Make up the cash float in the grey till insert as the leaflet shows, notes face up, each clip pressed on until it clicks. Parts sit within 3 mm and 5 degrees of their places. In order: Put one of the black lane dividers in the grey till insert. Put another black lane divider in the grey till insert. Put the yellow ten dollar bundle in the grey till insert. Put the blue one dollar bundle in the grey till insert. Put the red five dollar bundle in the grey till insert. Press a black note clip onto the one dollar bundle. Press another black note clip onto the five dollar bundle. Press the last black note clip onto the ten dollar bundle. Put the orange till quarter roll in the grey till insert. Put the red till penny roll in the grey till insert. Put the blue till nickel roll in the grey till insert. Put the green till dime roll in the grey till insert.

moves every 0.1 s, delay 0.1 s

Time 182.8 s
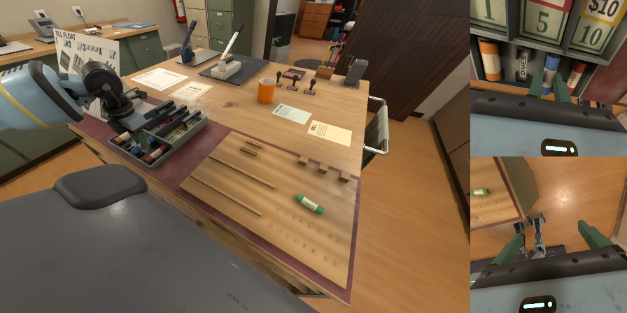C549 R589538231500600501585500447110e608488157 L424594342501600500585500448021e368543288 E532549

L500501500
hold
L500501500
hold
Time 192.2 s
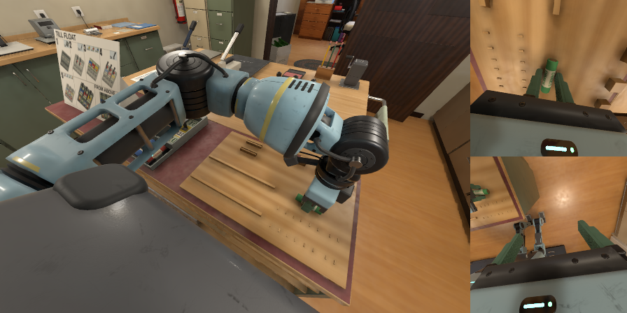C549 R589539232500600501585500447110e608489157 L550597290500600500564500577026e480534322 E532549

hold
hold
L500500500500499500474
hold
L500500500500500500500
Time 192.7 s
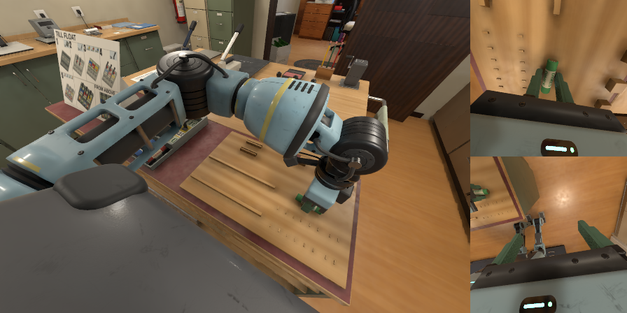C549 R589539232500600501585500447110e608489157 L550598290500600500563500578023e480534322 E532549

hold
hold
hold
L499493500
L499485500
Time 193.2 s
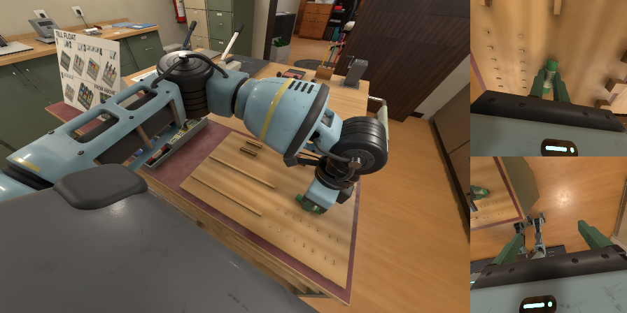C549 R589539232500600501585500447110e608489157 L550598290500600500563500578018e480534322 E532549

L499478500
L497475501500501500500
L489480505500504500500
L480488509500507500500
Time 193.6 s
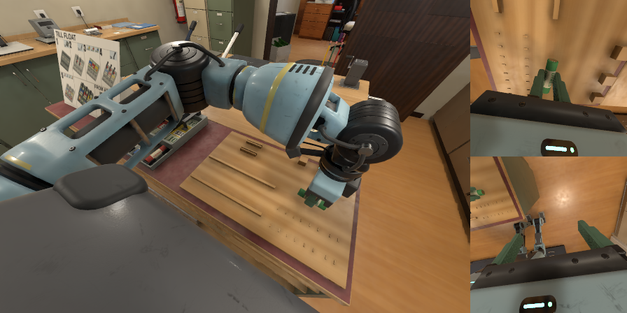C549 R589539232500600501585500447110e608489157 L549589291500600500564500577018e479529322 E532549

L472495512500509500500
L468499513500509500500
L467500513500510500500
L467500513500510501500
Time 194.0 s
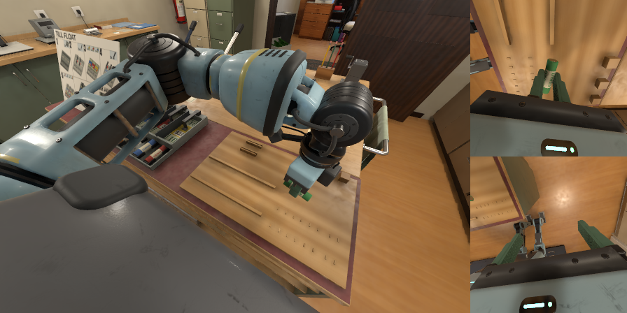C549 R589539232500600501585500447110e608489157 L538586295500600501572499569018e467528327 E532549

L467500514500510501500e466499508
L467500514499510501500
L468499514500510500500
L468498514500510500500
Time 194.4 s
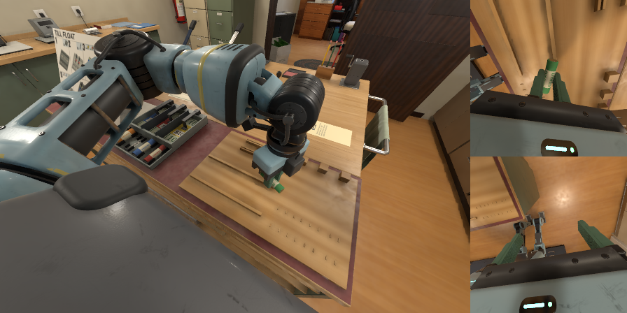C549 R587543237500600501585500447110e605494162 L520591306500600500582500557018e449533335 E532549

L467500514500510500500
L467500513500510501500
L467500513500510501500e465501497
L468500513500510500500
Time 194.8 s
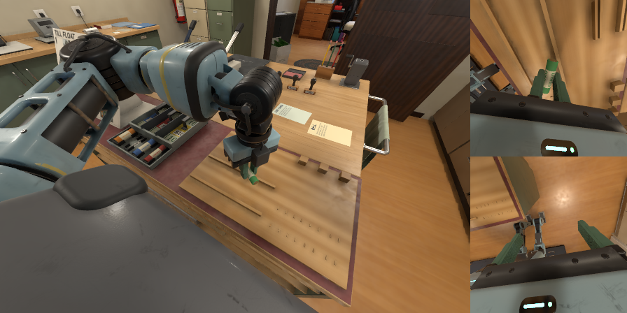C549 R587543237500600501585500447110e605494162 L506591312500600500590500544018e433535335 E532549

L468500513500509500500
L467501513500509501500
L468499513500510500500
L468499514500510500500
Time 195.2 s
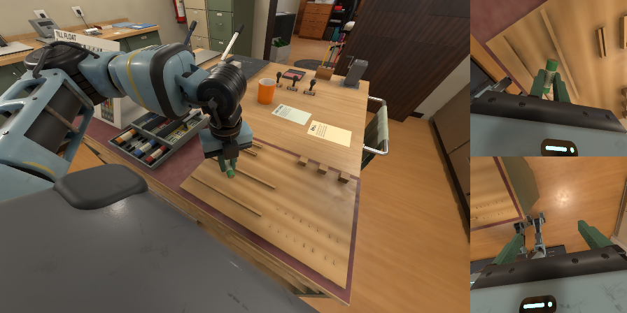C549 R590539232500600501585500447110e608489157 L495586313500600500595500530018e420532329 E532549

L467499514500510500500
L468499513500510500500
L468500514500510501500
L467500515500510501500
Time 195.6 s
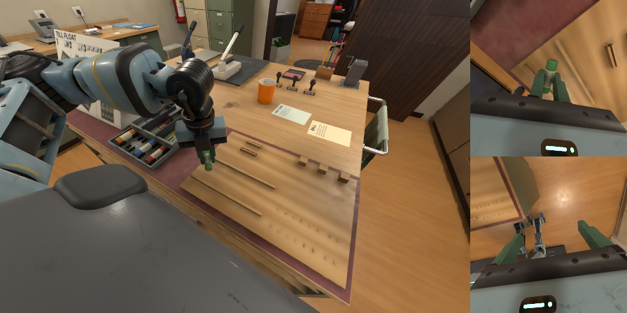C549 R590539232500600501585500447110e608489157 L481586319501600500599499515018e404535323 E532549

L468500514500510500500
L467500514500510500500
L467500514500510500500
L468500513500510500500
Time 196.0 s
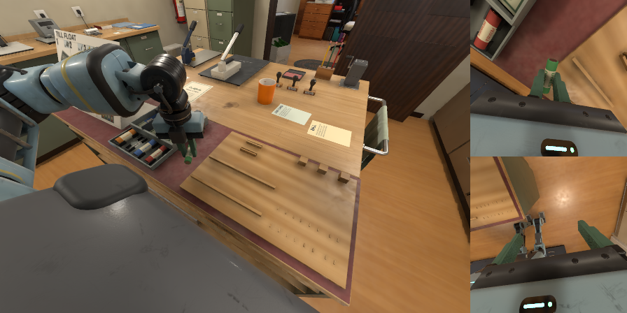C549 R589539232500600501585500447110e608489157 L467586325500600500600500500018e390537315 E532549

L468500513500510501500
L468500514501510501500
L468499513501510500500
L467499513500510500500
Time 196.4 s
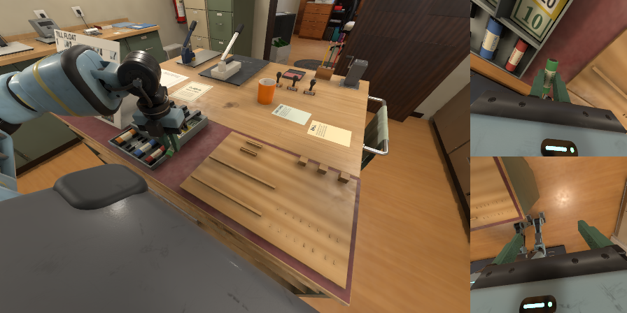C549 R590539232500600501585500447110e608489157 L453586331500600500599500485018e380539306 E532549

L467500514500509500500
L467500514500510500500
L467500514500510500500
L468500514500510500500e490505485
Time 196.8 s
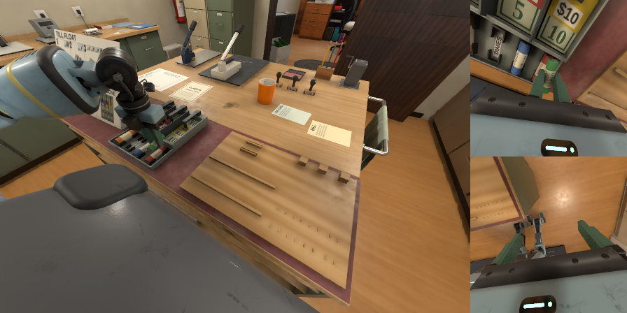C549 R590539232500600501585500447110e608489157 L438586337500600500595500470018e373541297 E532549

L468500513500510501500
L468499513500510501500
Re501499500 L468500513500510500500e493504488
L470504513500509500500
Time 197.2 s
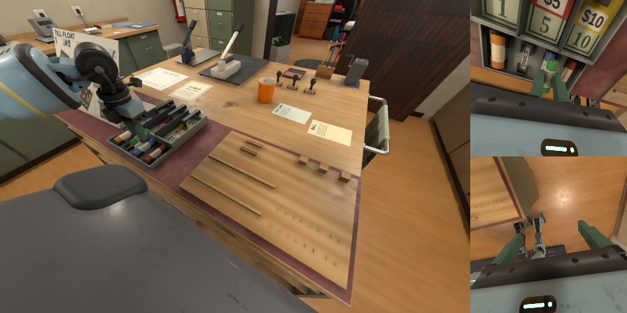C549 R587543237500600501585500447110e605494162 L421591347500600500590500456018e366546294 E532549

L476510512501506500500
L482517509
L489517506500501500500
L494514504
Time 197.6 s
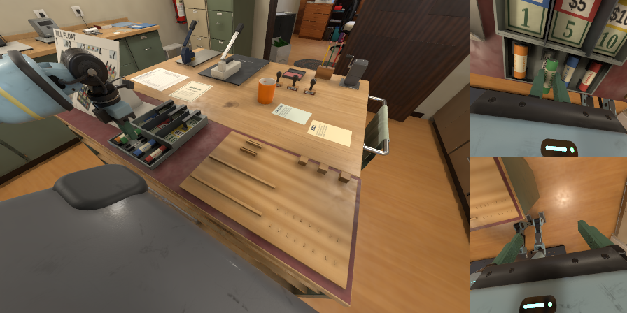C549 R589538231500600501585500447110e608489157 L413590348500600500585500448018e367543287 E532549

L498508501
hold
hold
hold
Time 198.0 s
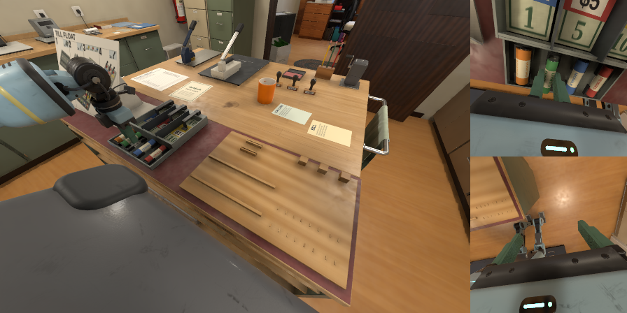C549 R587544237500600501585500447110e606494162 L409599353500600500585500448018e364548290 E532549

hold
L501500500
L502501501
L502502501
L502502501
hold
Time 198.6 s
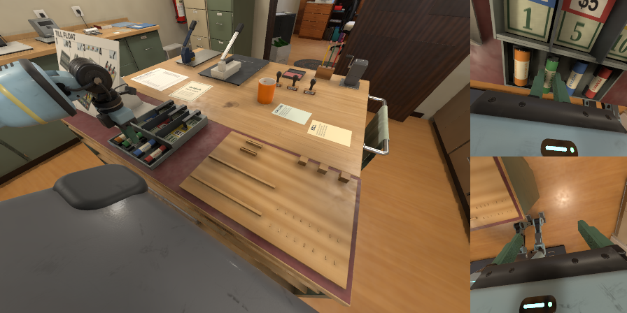C549 R589538231500600501585500447110e608489157 L412595349500600500585500448018e367543287 E532549

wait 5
L500500500
L500501500
hold
L500502500
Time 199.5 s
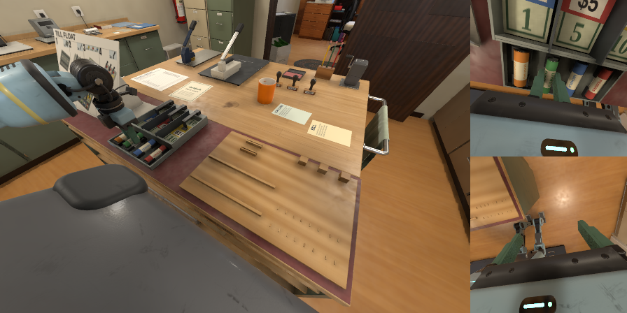C549 R589538231500600501585500447110e608489157 L413595349500600500585500448018e367543287 E532549

hold
L500501500
L500501500
hold
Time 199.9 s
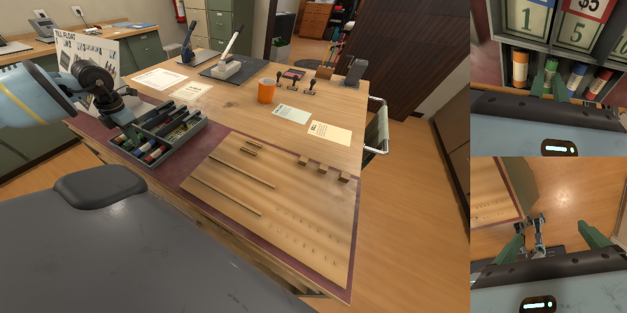C549 R589538231500600501585500447110e608489157 L413596349500600500585500448018e367543287 E532549

L500501500
L501502500
hold
L500501500
